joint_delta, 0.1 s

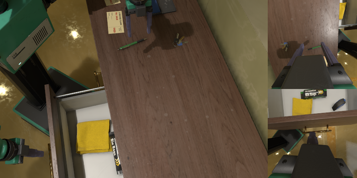R joints 124 113 -125 138 87 -75 -6, 369 -309 203, 27 29 -92, 58 -81 -8, 0. L joints 131 61 -104 105 115 -95 0, 467 239 399, 14 -14 -98, -71 -70 0, 62. Torso joints 651. Camera 760 -291 1163, -22 37 -90, 85 52 1

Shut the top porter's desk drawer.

R444455502492483573523500 L500500500501500500500500
